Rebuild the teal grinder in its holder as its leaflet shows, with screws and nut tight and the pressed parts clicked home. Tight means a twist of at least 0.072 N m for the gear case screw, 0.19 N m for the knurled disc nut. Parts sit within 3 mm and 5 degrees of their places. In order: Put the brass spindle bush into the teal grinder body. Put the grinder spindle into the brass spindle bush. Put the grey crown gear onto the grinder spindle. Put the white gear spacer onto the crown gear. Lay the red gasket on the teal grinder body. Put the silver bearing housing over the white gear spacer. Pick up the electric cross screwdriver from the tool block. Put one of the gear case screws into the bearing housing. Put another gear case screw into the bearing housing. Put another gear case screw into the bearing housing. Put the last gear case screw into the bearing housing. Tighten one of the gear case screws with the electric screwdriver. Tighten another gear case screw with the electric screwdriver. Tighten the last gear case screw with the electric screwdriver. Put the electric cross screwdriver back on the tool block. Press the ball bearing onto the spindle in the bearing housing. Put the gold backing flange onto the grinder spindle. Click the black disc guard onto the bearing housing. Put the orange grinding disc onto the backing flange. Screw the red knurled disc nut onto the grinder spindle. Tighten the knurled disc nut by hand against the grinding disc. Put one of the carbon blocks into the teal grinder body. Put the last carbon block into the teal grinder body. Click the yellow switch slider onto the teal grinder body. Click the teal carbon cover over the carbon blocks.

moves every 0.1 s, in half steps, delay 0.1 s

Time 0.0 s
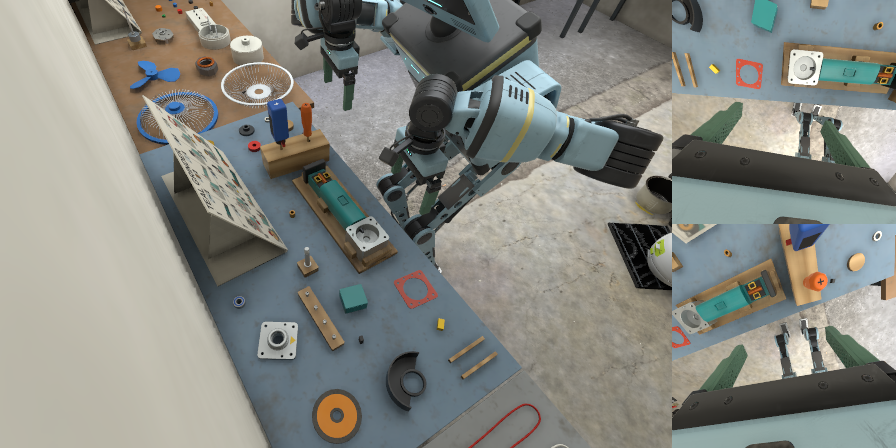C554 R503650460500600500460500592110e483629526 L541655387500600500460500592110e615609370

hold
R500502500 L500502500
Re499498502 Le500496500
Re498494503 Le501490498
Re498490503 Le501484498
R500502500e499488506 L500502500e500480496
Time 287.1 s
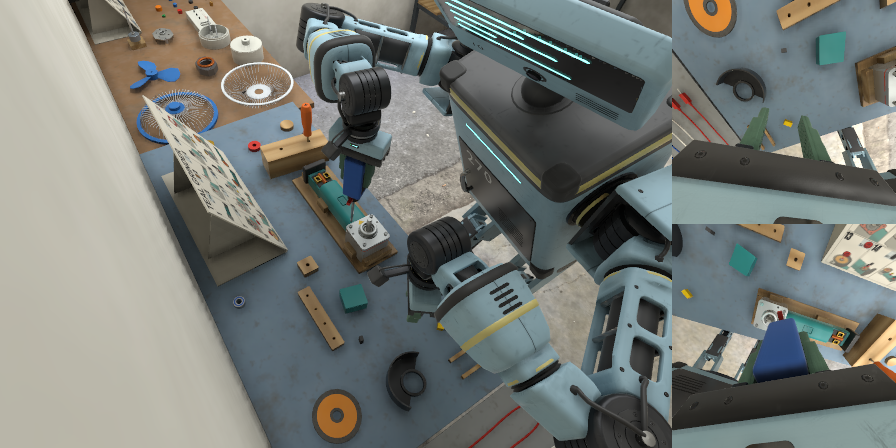C554 R513655393500600500411500545042e492613466 L540676331500600501508499600042e584629268

hold
hold
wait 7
R501496498
hold
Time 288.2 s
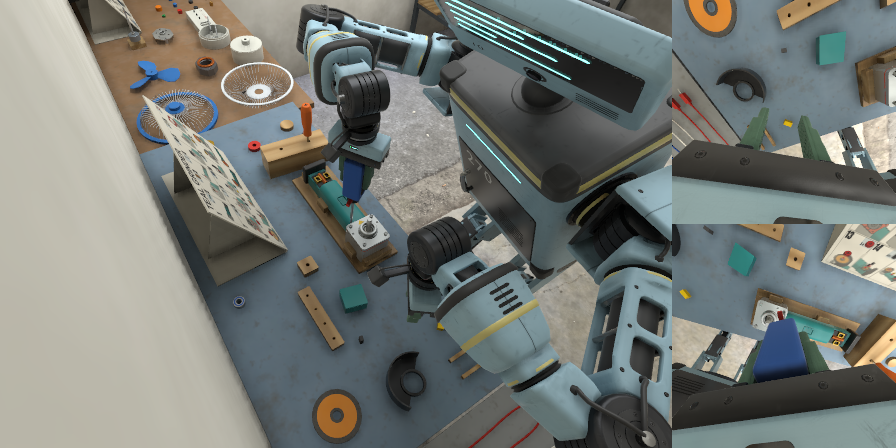C554 R513656393500600500411500545042e492614466 L540676331500600501508499600042e584629268

R500496500
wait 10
R500500500
R500502500
R500502500
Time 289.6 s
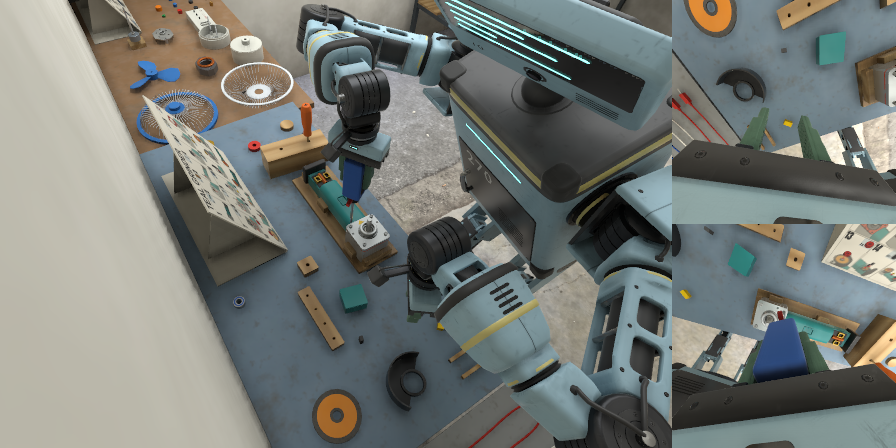C554 R513656393500600500411500545042e492614466 L540676331500600501508499600042e584629268

R500502500
hold
R500502500
hold
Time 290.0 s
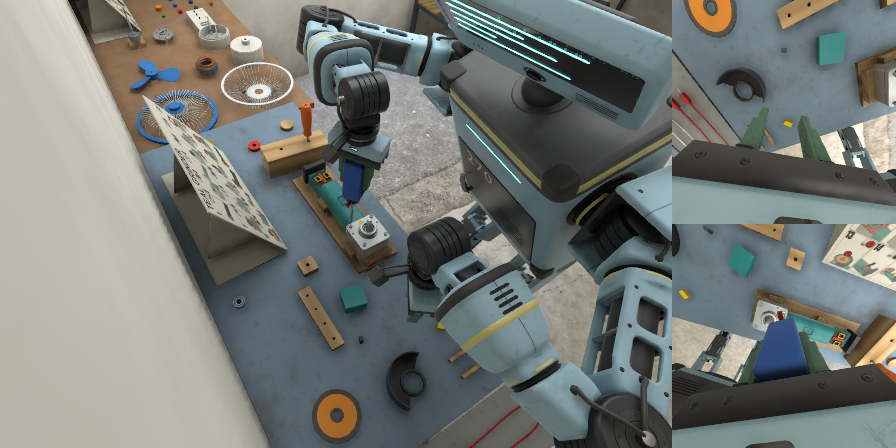C554 R512657393500600500411500545042e492614466 L540676331500600501508499600042e584629268

R502502501
R502502501
R500502500
hold
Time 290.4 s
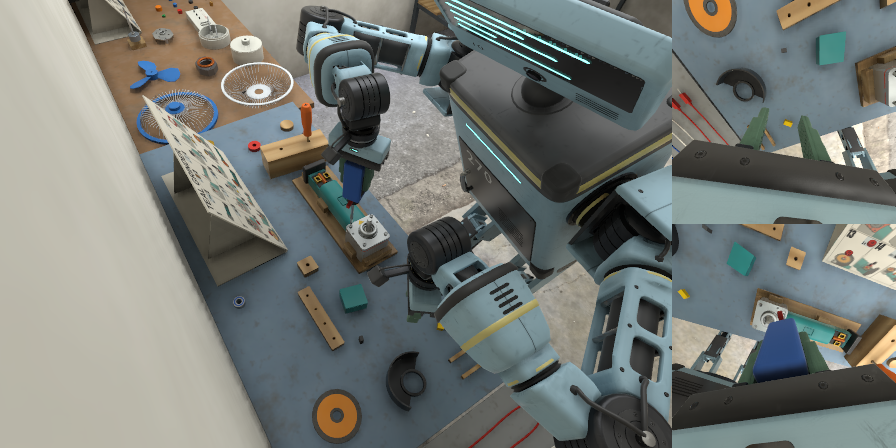C554 R513658393500600500411500545042e492615466 L540676331500600501508499600042e584629268

R500502500
R500502500
R500502500
hold
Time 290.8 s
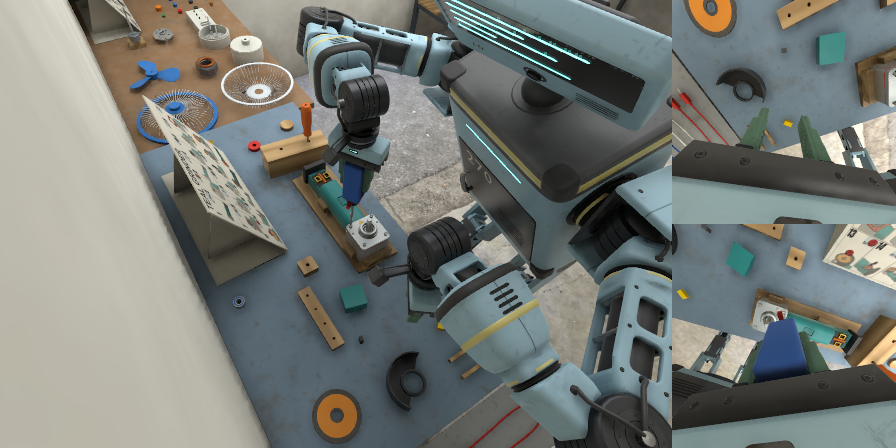C554 R513658393500600500411500545042e492615466 L540676331500600501508499600042e584629268

R500502500
hold
R500502500
hold
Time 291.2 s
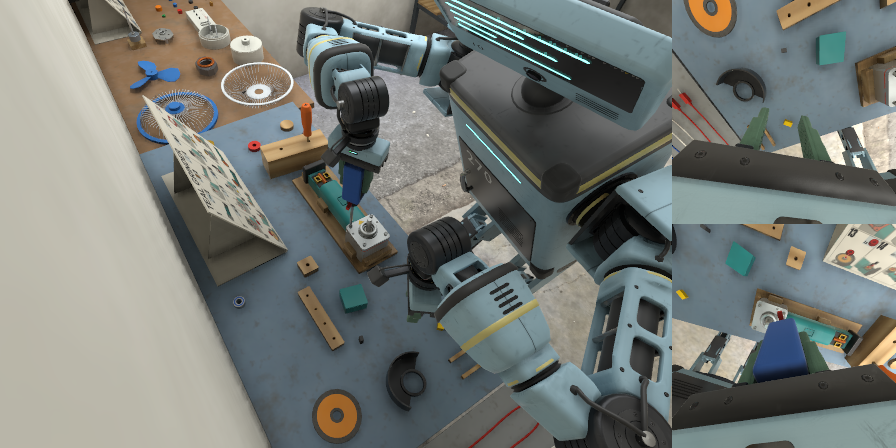C554 R513659393500600500411500545042e492615467 L540676331500600501508499600042e584629268

R500502500
hold
hold
hold
R500498500
hold
hold
hold
hold
hold
R500500500
hold
R500502500
hold
hold
R500500500
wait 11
R500496500
hold
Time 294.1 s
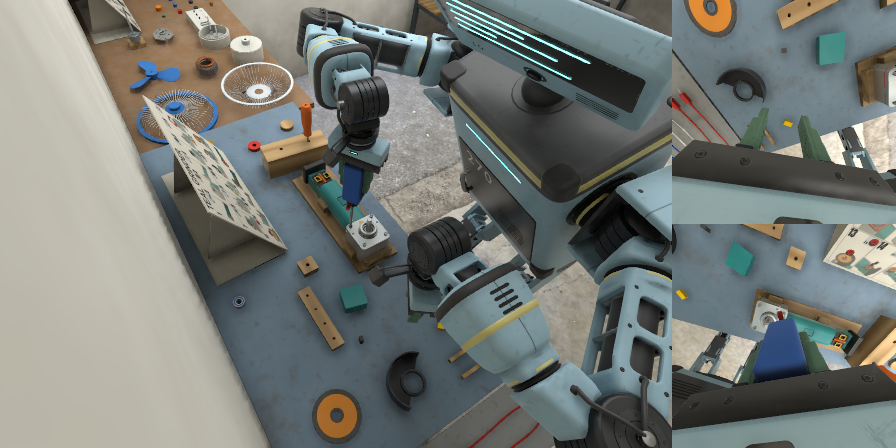C554 R513659393500600500411500545042e492616467 L540676331500600501508499600042e584629268

R500494500
R500492500
hold
R501496498
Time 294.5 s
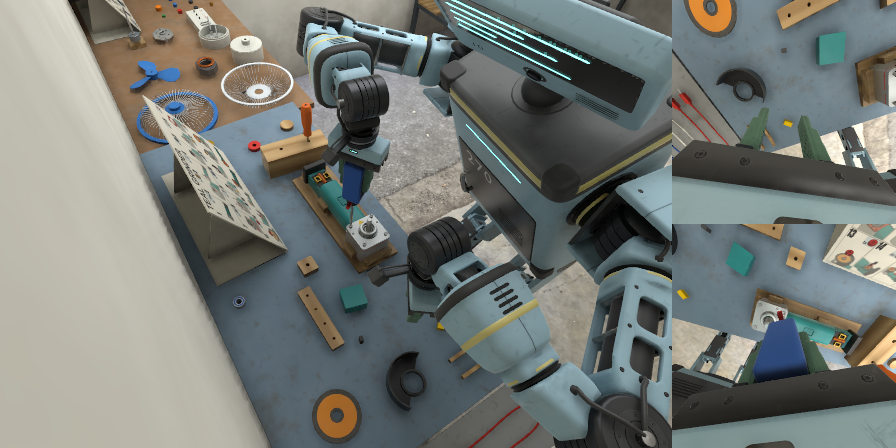C554 R513658393500600500411500545042e492615467 L540676331500600501508499600042e584629268

hold
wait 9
R499498502
hold
hold
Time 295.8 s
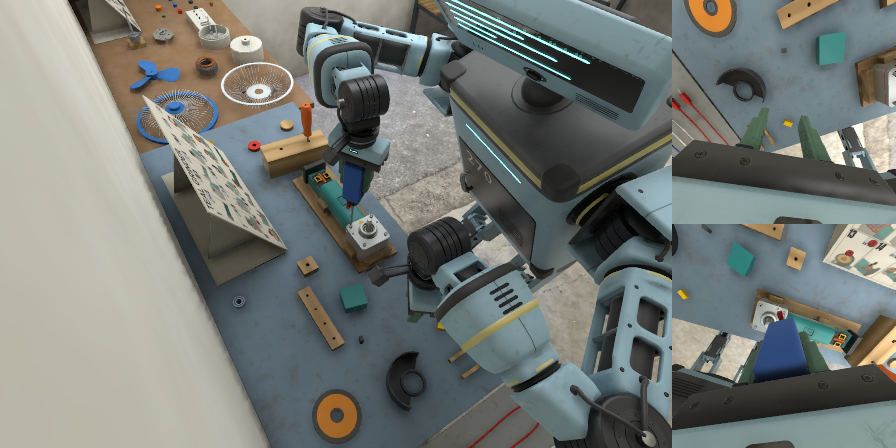C554 R513658393500600500411500545042e492615466 L540676331500600501508499600042e584629268

R502498501
hold
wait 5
R499498497
hold
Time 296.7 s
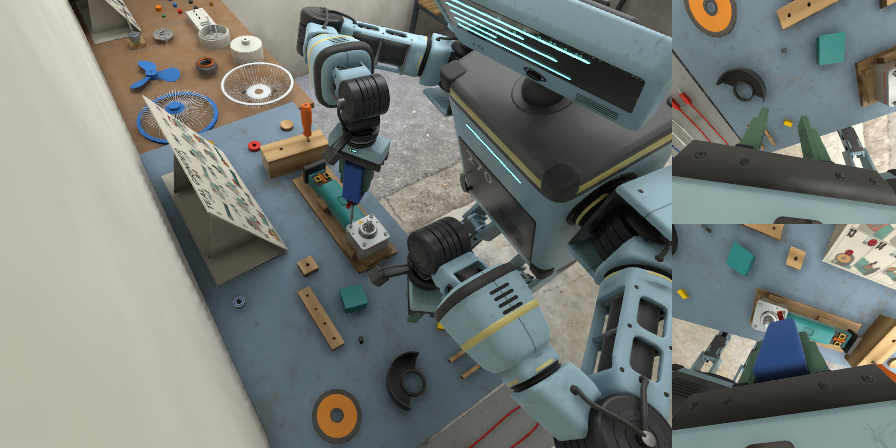C554 R513658394500600500411500545042e492615467 L540676331500600501508499600042e584629268

hold
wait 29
R499498502
hold
hold
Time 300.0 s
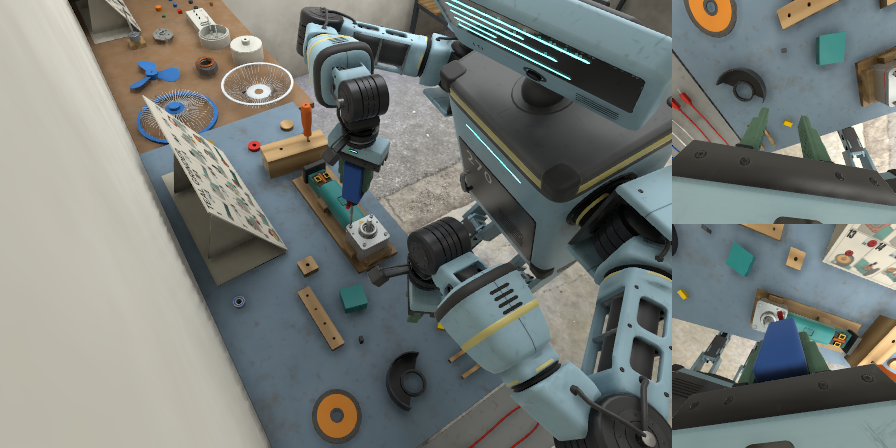C554 R512658393500600500411500545042e492615466 L540676331500600501508499600042e584629268

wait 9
R502500501
hold
hold
hold
hold
hold
hold
hold
hold
R501500498
hold
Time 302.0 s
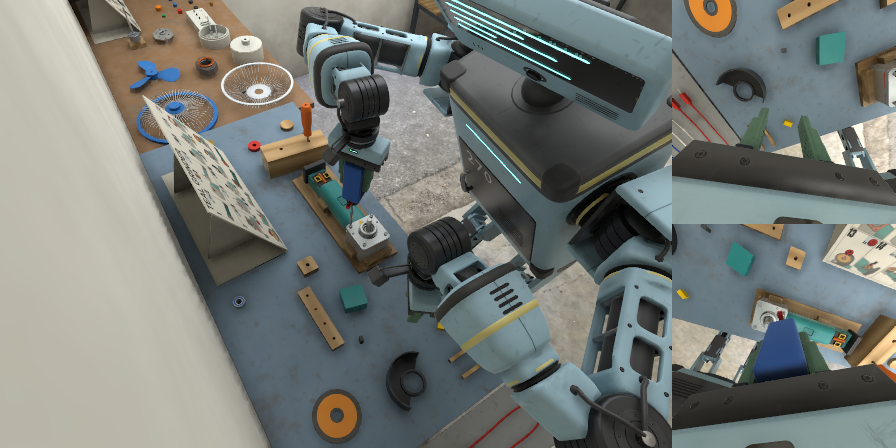C554 R513658394500600500411500545042e492615467 L540676331500600501508499600042e584629268

R500502500
hold
R502502501
hold
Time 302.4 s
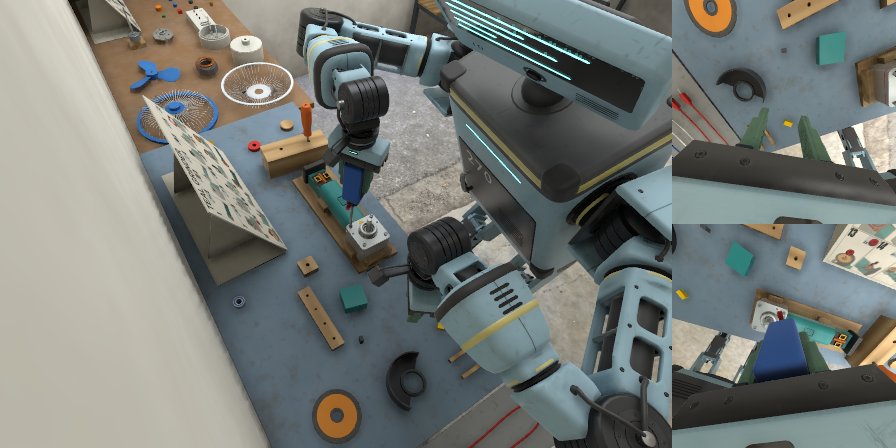C554 R513659393500600500411500545042e492616467 L540676331500600501508499600042e584629268

R500502500
R500502500
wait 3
R498498499
hold
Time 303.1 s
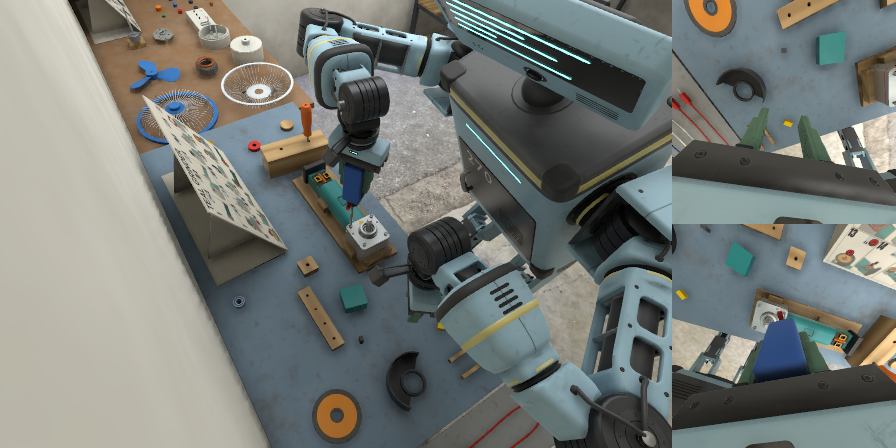C554 R513659393500600500411500545042e492616467 L540676331500600501508499600042e584629268

R500498500
hold
hold
R500500500
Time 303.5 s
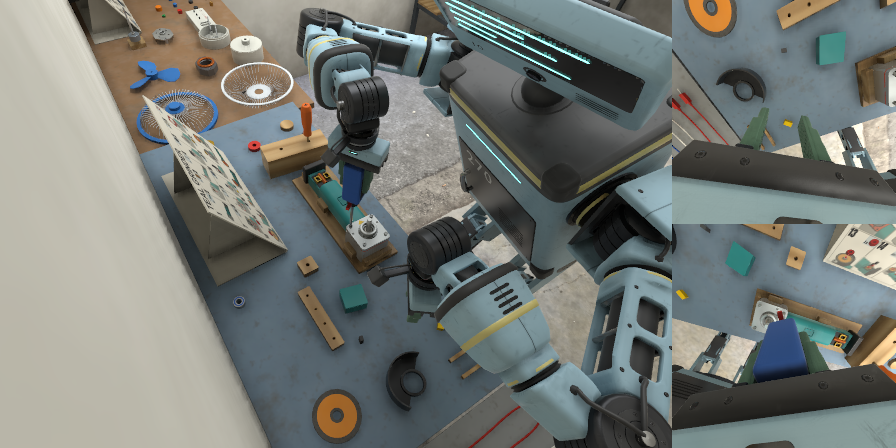C554 R513659393500600500411500545042e492616466 L540676331500600501508499600042e584629268

R500504500
R500506500
R500508500
hold
R500506500
hold
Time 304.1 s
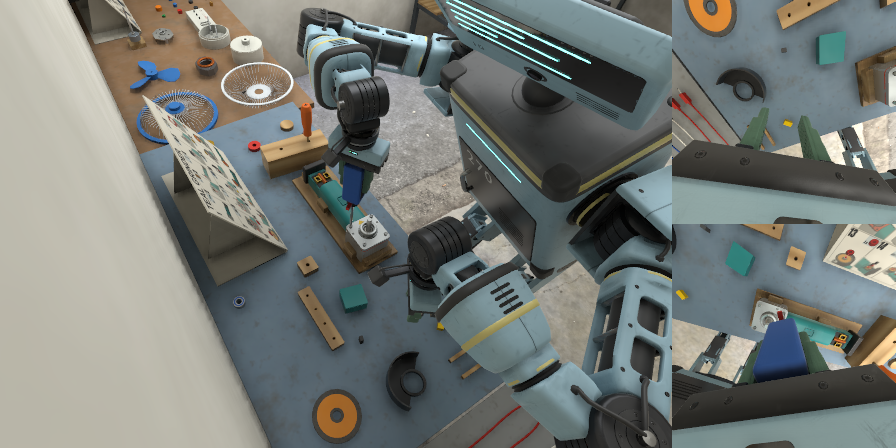C554 R513659393500600500411500545042e492616466 L540676331500600501508499600042e584629268

hold
hold
hold
hold
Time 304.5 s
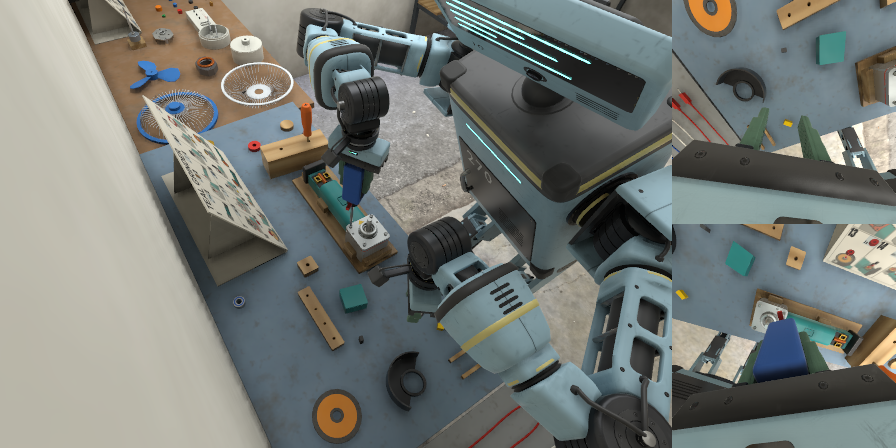C554 R513659393500600500411500545042e491616466 L540676331500600501508499600042e584629268

R500506500
hold
hold
hold
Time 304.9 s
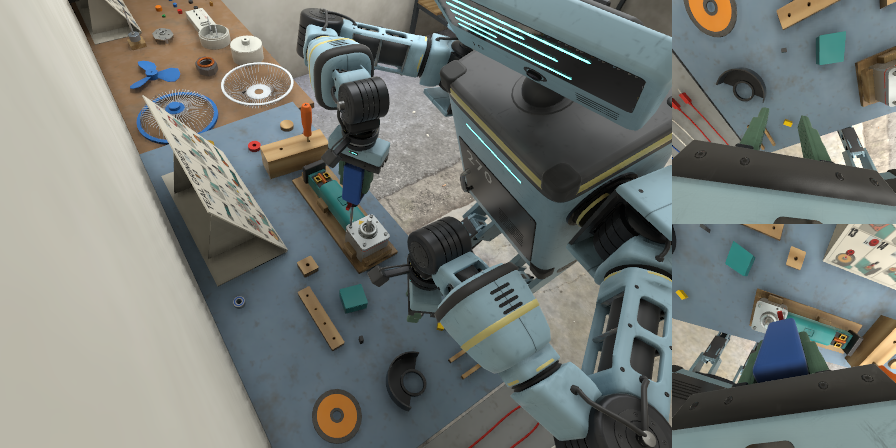C554 R513659393500600500411500545042e491616466 L540676331500600501508499600042e584629268

R500506500
hold
hold
R500508500
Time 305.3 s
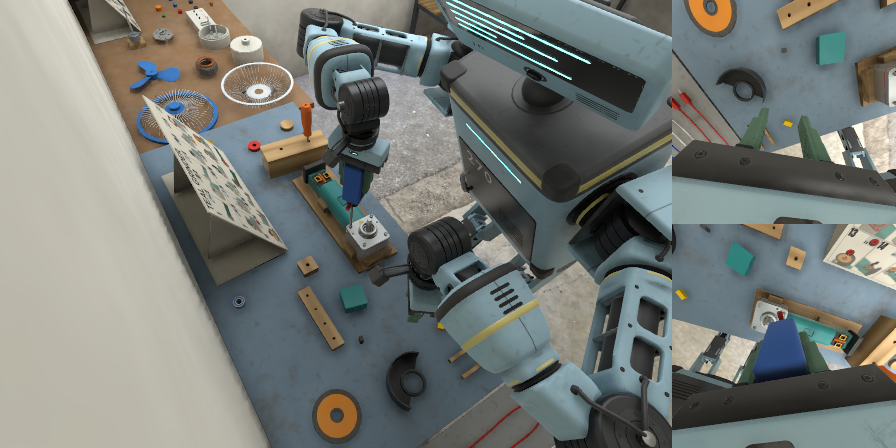C554 R513659393500600500411500545042e491616466 L540676331500600501508499600042e584629268

hold
R500506500 L500500500
hold
hold
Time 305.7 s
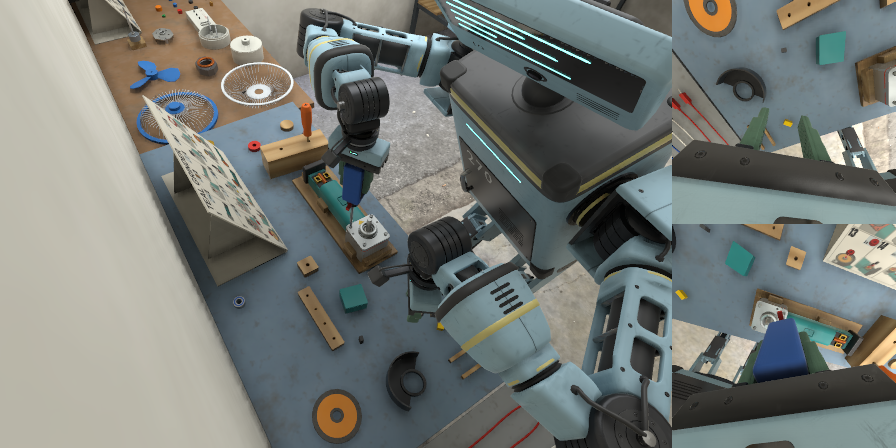C554 R513659393500600500411500545042e491616466 L540676331500600501508499600042e584629268

hold
R500498500
hold
hold
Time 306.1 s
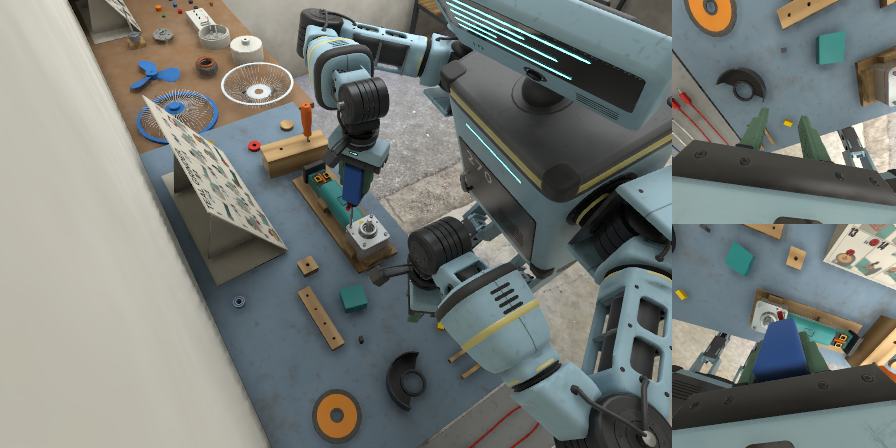C554 R513659393500600500411500545042e491616466 L540676331500600501508499600042e584629268

hold
R500498500
R500500500
R500504500
R500508500
R500510500
hold
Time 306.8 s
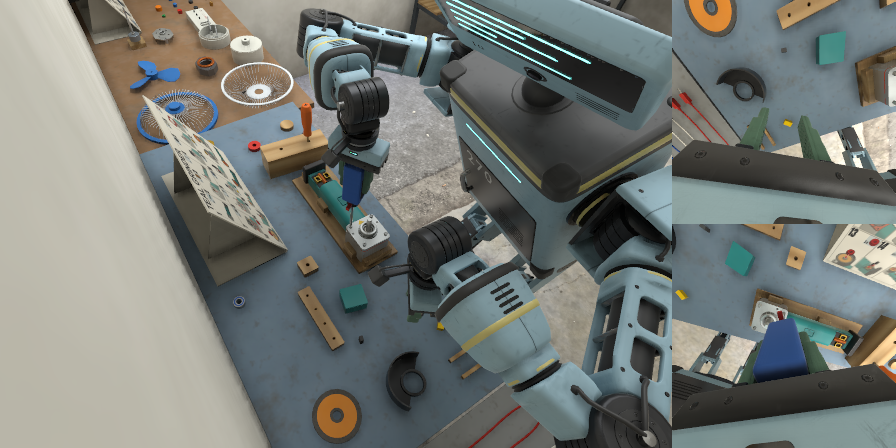C554 R513660393500600500411500545042e491616466 L540676331500600501508499600042e584629268

hold
hold
R500508500
hold
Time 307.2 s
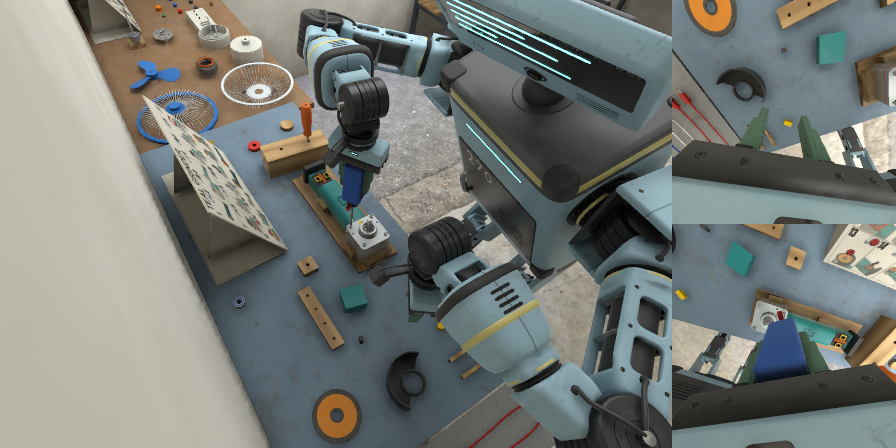C554 R513660393500600500411500545042e491616466 L540676331500600501508499600042e584629268

hold
hold
hold
R500508500
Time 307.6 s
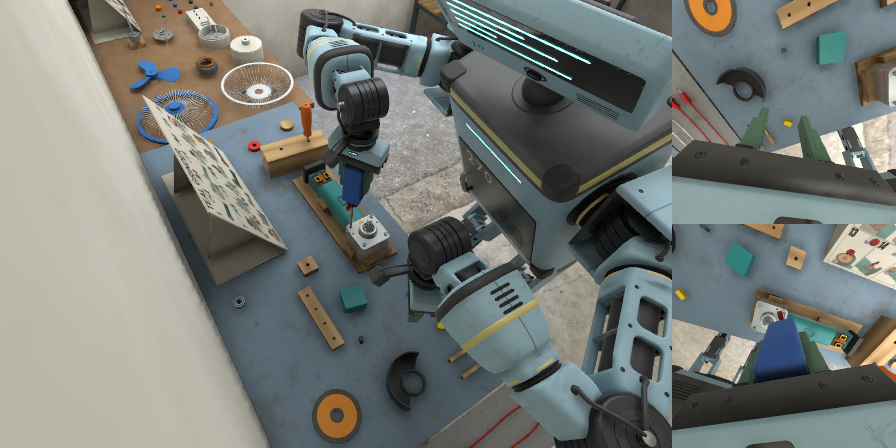C554 R513660393500600500411500545042e491616466 L540676331500600501508499600042e584629268

hold
hold
R500510500
hold
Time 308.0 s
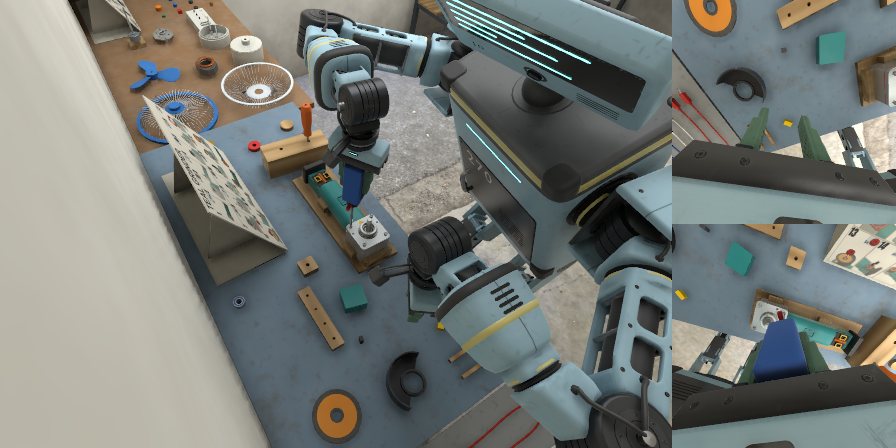C554 R513660393500600500411500545042e491616466 L540676331500600501508499600042e584629268

R500508500
hold
hold
R500508500
